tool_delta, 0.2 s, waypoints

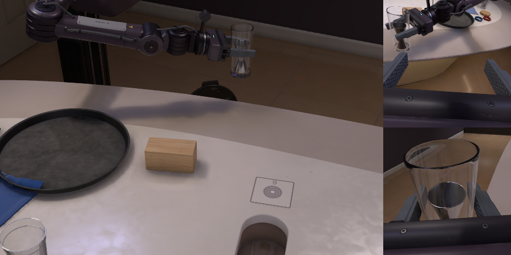R 148 734 1444, 98 18 12, 12 0 -99, 62. L 157 618 1730, -59 28 -75, -80 -10 59, 110. Camera 1830, -1 57 82, 100 2 0

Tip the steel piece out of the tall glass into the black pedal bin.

R485448506517500497490 L500500500500500500500
